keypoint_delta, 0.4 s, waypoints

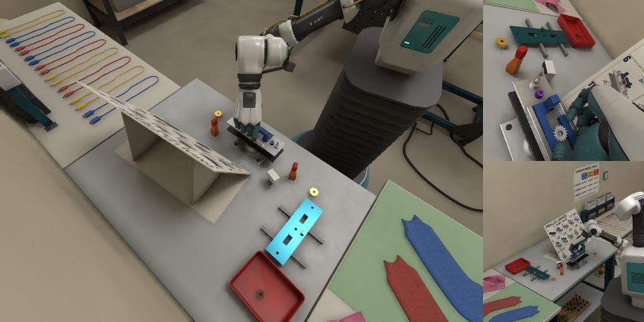R 50 544 418, 8 100 2, -8 3 -100, 16, tips 17 26 107, 17 71 107, 6 43 72, -10 41 62, -22 40 57. Base. Camera 630, 2 87 50, 100 -2 0

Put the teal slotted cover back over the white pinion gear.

R499458499499499496500499505t500500500i500498501m500500502r500499503l501499503 B500500500
